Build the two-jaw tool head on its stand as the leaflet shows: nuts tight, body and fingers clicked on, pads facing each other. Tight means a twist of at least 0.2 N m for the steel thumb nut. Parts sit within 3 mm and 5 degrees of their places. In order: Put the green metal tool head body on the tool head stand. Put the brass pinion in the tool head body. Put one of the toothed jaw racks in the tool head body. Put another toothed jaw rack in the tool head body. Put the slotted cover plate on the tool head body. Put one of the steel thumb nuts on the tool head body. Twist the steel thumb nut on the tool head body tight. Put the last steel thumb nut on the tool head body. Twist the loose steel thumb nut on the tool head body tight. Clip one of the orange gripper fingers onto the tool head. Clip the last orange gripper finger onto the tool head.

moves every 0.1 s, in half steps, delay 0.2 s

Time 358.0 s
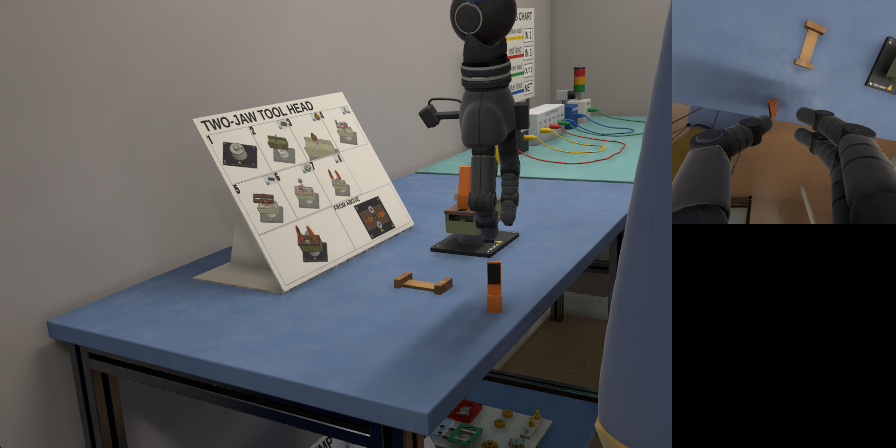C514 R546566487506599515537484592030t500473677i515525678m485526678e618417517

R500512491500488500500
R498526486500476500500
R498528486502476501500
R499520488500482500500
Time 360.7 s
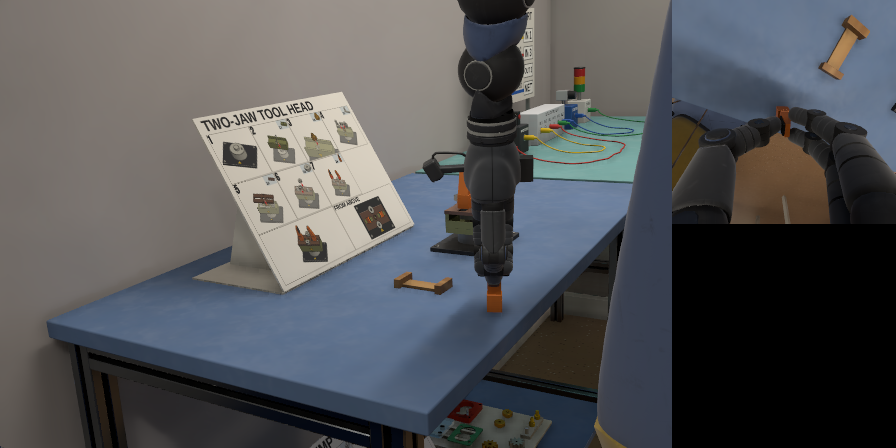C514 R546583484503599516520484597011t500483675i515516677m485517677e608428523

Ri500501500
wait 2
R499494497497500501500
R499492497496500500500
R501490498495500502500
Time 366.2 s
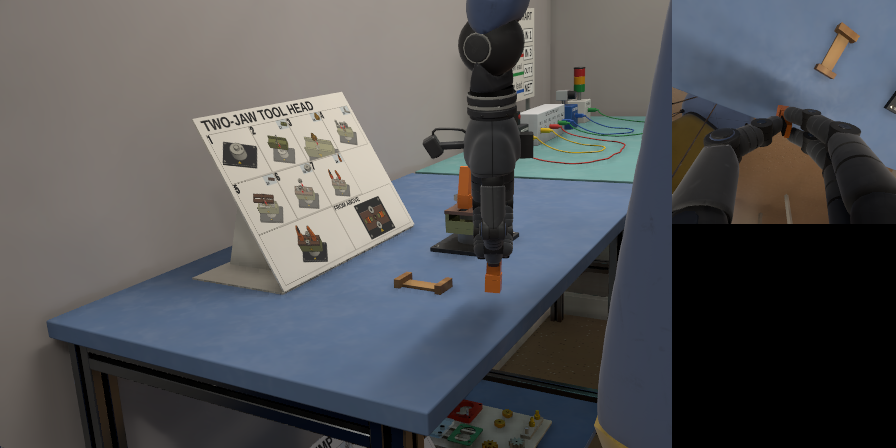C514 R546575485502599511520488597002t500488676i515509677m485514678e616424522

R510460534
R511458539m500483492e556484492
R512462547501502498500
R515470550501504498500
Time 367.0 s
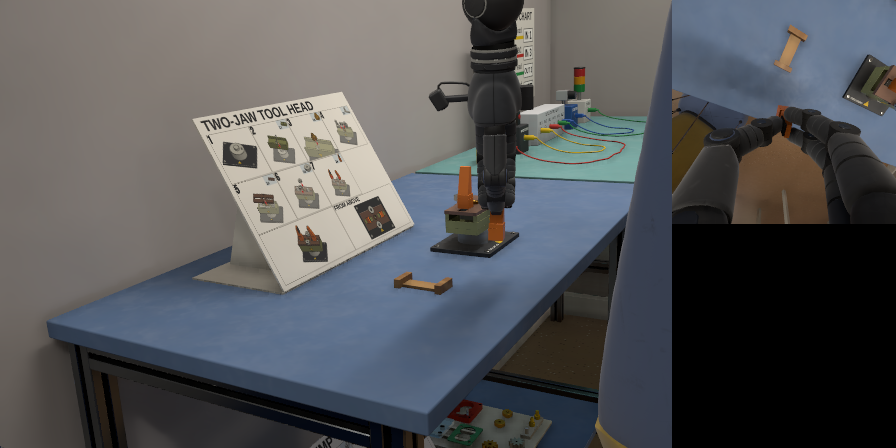C514 R551562503503599511523489597002t500488676i515509677m485514677e636419521

R524490559503508499500e541526516
R522488558504506497500
R522488558504506497500
R521486560502508496500
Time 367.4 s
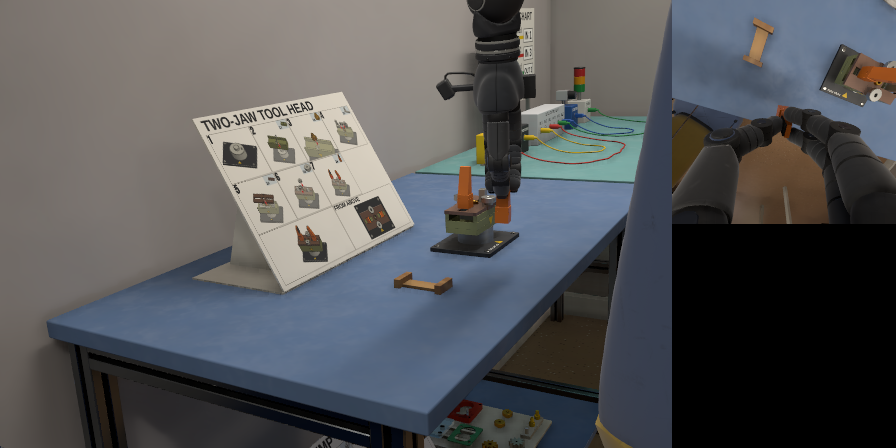C514 R557560517505599511528488595002t500488676i515509677m485514677e647425525

R521488560502508496500
R523488561504506497500
R522488558504506497500e523504498
R522488558501506498500e519504498
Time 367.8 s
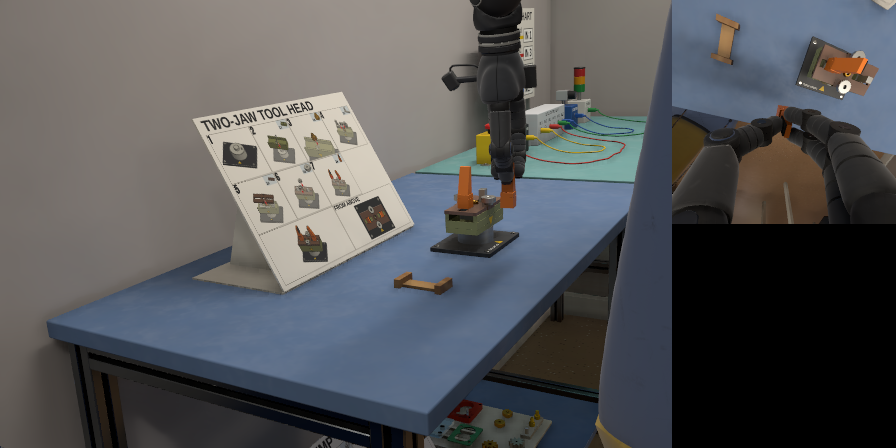C514 R561558531507599512533487594002t500488676i515509677m485514677e653426525

R522488558501506498500
R521486560504506497500
R522488558504508497500
R517486558504508497500
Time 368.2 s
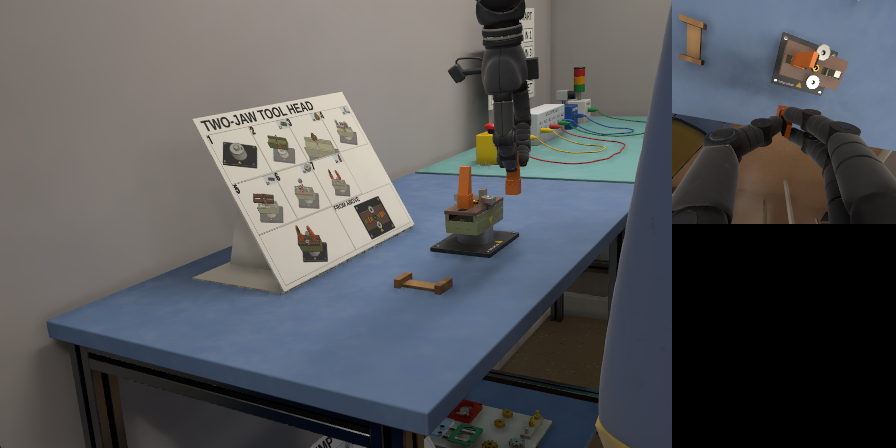C514 R566556545509599511537486592002t500488676i515509677m485514677e658427525

R510488555504506497500
R500494552501506498500e486504506
R487500547501504498500
R473504544i500493498m500482492
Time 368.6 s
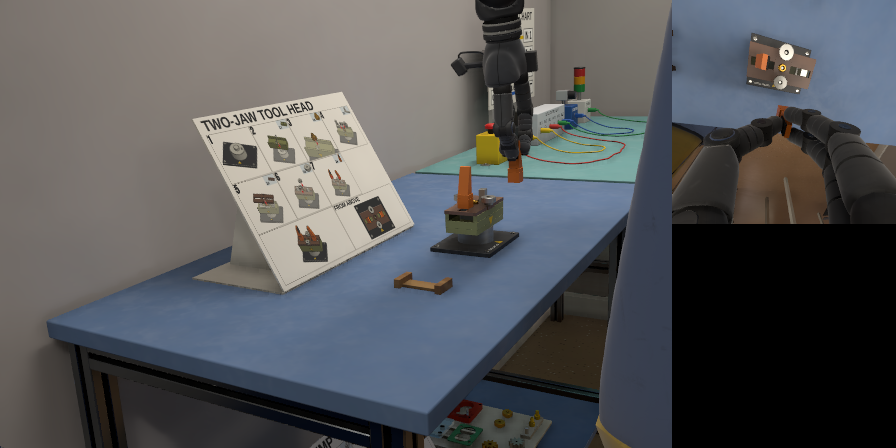C514 R570554558511599512541484590002t500488676i515509677m485514677e659428525

R464508540
R460508534
R464506527
R472504519
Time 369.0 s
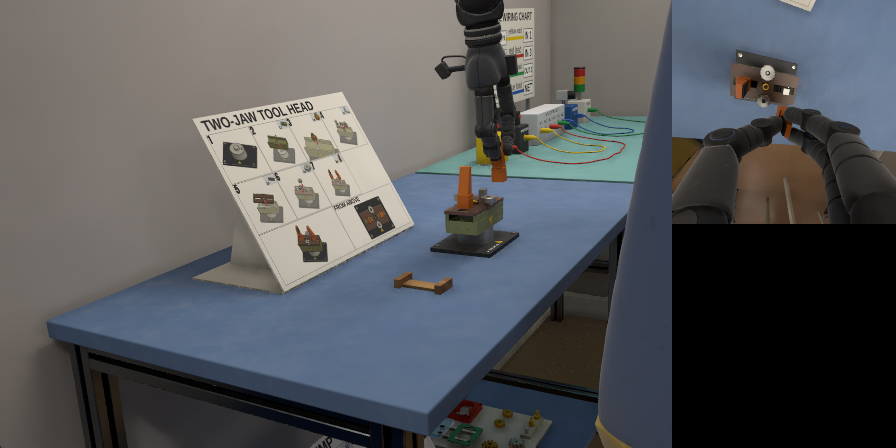C514 R564556568512599512542484589002t500488676i515509677m485514677e651429527

R481500511
hold
hold
R499496497502500501500
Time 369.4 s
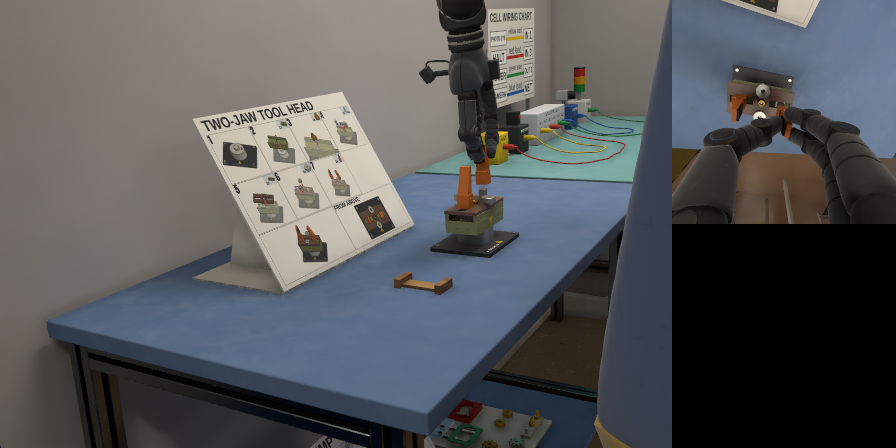C514 R558557572512599512542484589002t500487676i515509677m485514677e645431529

hold
hold
hold
hold
R500498496
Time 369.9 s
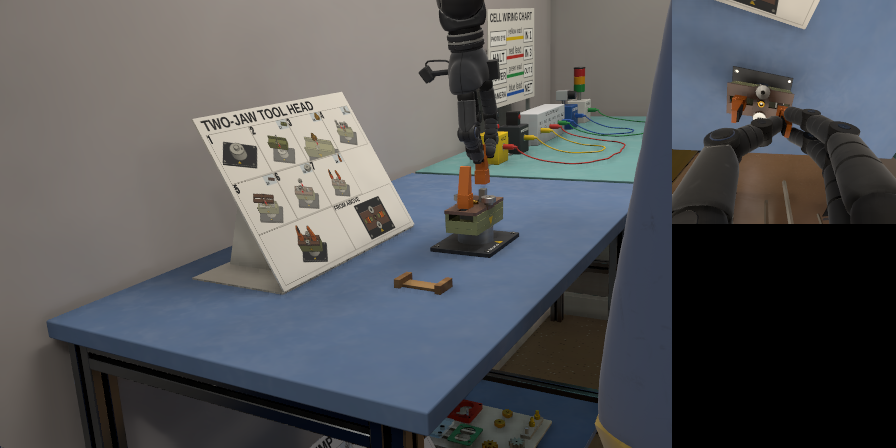C514 R558557572512599513542484589002t500487676i515509677m485514677e645431529

R502500496502498501500
R502502496
R501502494501498503500
R501502494503498504500
R503502495
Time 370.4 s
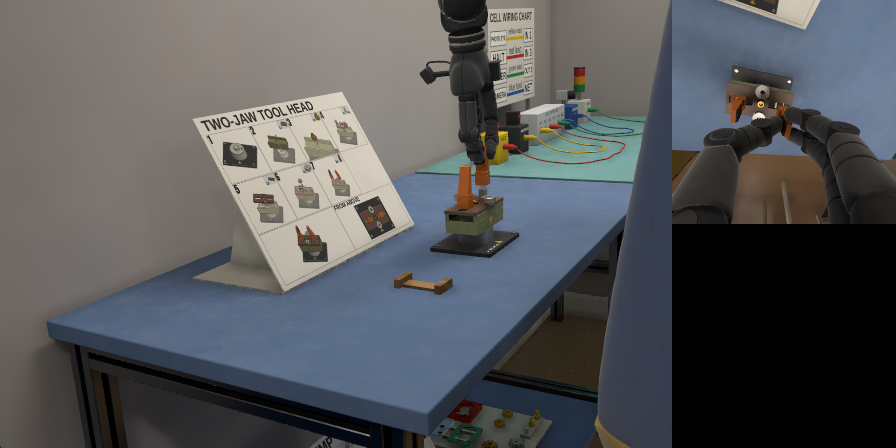C514 R559558572511598513542483589002t500487676i515509677m485514677e645431529

hold
R499500497502500501500
hold
hold
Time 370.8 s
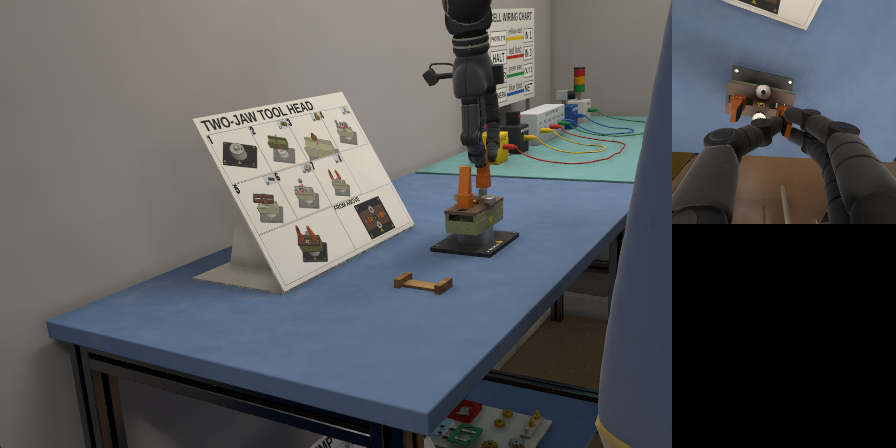C514 R559559571509599514541483590002t500487676i515509677m485514677e647432529

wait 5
R500498496
Rt500516493m500481491
R497498496
R497500496
hold
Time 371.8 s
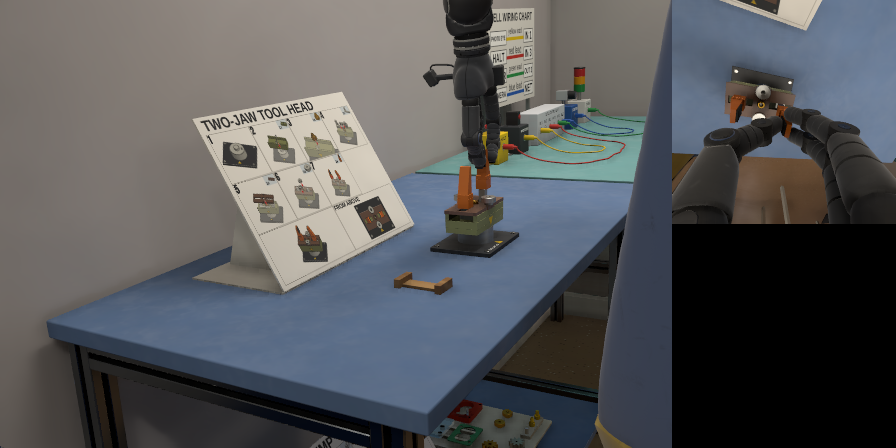C514 R559559571509598515541483589002t500487676i515509677m485514677e648432529

R499500497
hold
R500498496
R500498496
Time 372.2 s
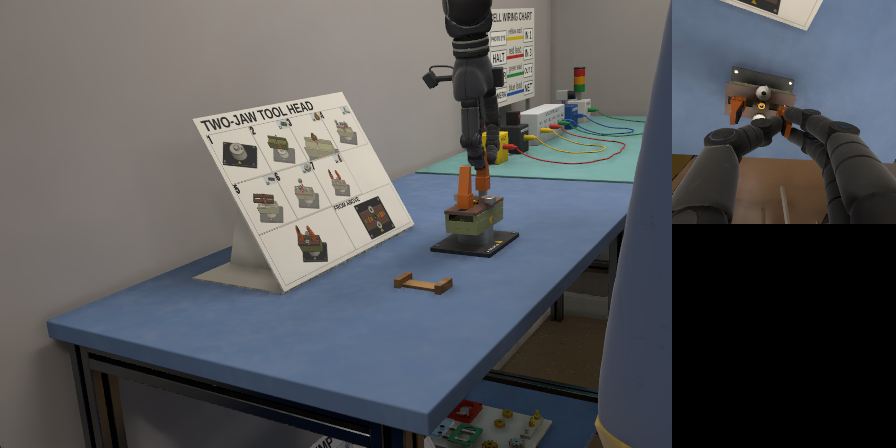C514 R559560571509598515541483589002t500487676i515509677m485514677e648432529

R499500497
R499500497
R499500497
R499500497
